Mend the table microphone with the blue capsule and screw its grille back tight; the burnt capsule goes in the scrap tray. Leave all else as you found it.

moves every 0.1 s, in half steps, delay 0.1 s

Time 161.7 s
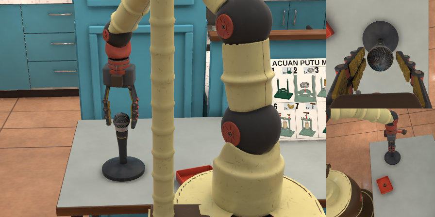C524 R472662596497600499400497506066e520527531

R503496498500482500500
hold
hold
hold
R501496497501500502476
hold
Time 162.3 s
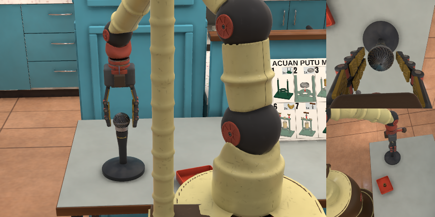C524 R473662596497600498400497495066e520527531

hold
hold
hold
hold
hold
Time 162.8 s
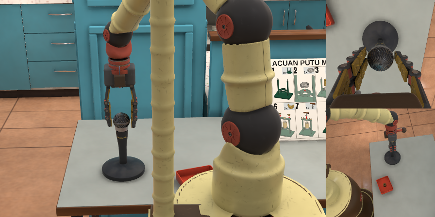C524 R473662596497600499400497495052e520527531

hold
hold
hold
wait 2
R501498497500504500500
R501498497500508500500
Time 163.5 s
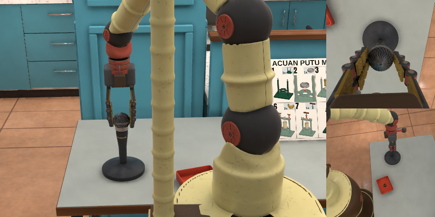C524 R473662596497600499400497495050e520527531

R501498497500518500500
R501498497500526500500
R501498497500536500500
R501498497500544500500
R501496497500556500500
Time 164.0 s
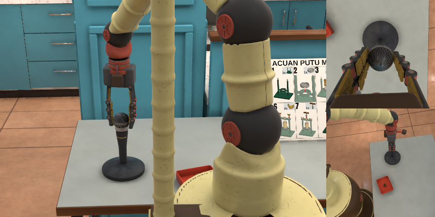C524 R473662595497600500402497521050e520527531

R501496497500566500500
R501496497500576500500
R501496497500582500500
R501498497500590500500
R501498497499594503500
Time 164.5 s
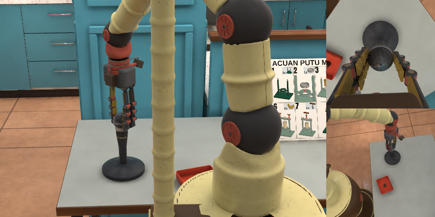C524 R472662595497600502438497578050e520527531

R501498497499596503500
R502498499500598500500
R502496499500598500500
R502496499501596502500
R500496500501596502500
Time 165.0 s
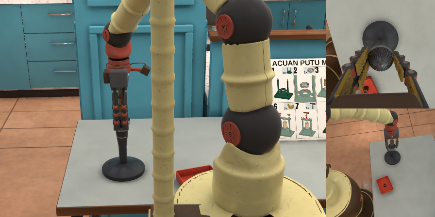C524 R472662595499600504519496598050e520527531

R500496500501598502500
R500496500501598502500
R500496500501596502500
R502496499501596502500
R502496499501596502500
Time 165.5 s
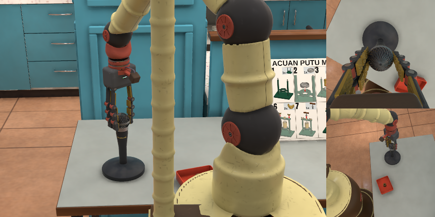C524 R472662596502600503587497549050e520527531

R502496499501596502500
R502496499499596503500
R503496501501596502500
R503496501501596502500
R502496499501596502500
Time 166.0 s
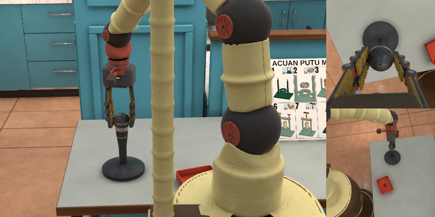C524 R472662596504600501594497465050e520527531

R502496499501596502500
R502498499501596502500
R502498499501596502500
R502498499501592502500
R502496499501588502500
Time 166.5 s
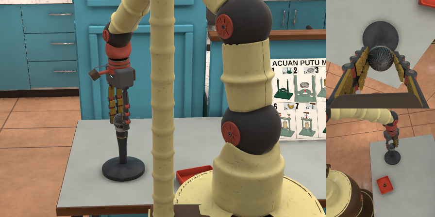C524 R472662596502600498535497406050e520527531

R503498498502578499500
R503498498502570499500
R503496498500560500500
R503496498501552502500
R503496498501540502500
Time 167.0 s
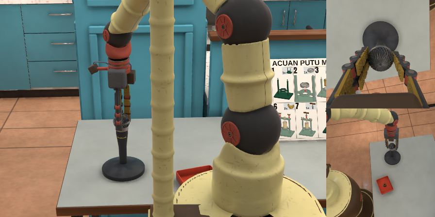C524 R473662596501600497475497403050e520527531

R503496498500532500500
R503496498500522500500
R503496496500512500500
R503496496500506500500
hold
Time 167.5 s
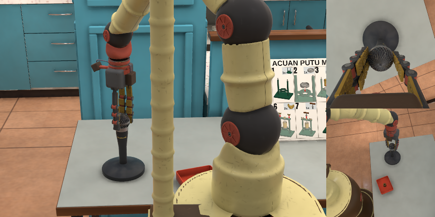C524 R473662596500600497458497409050e520527531

hold
R503496498500500500516
hold
hold
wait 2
R501496497
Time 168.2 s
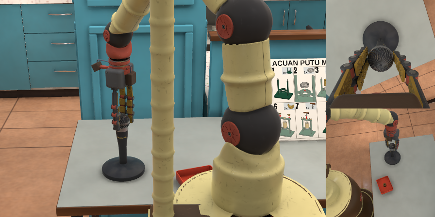C524 R473662596500600497458497409057e520527531

hold
hold
hold
hold
R503496498500494500500
R503496498500488500500
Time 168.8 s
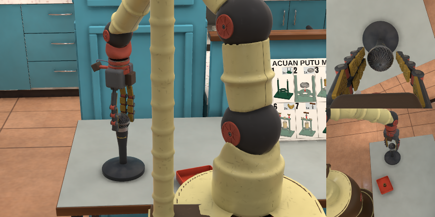C524 R473662596500600497458497409066e520527531

R502496499500478500500
R502496499500468500500
R502496499502454499500
R501496497502442499500
R501498497500430500500
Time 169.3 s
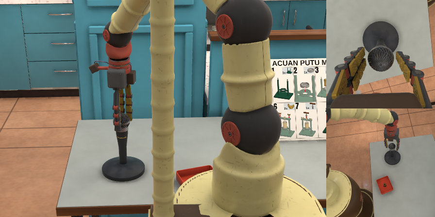C524 R473662596501600497486498401066e520527531

R503498498500418500500
R503498498500406500500
R503496496500398500500
R501496497500392500500
R502496499500390500500
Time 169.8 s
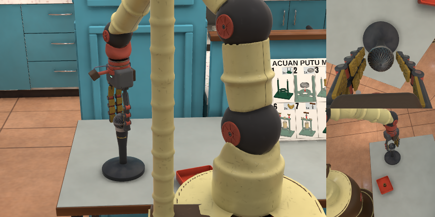C524 R472662596503600499554497416066e520527531

R502496499500390500500
R502496499500390500500
R501496497500390500500
R503496496500390500500
R503496498502390499500
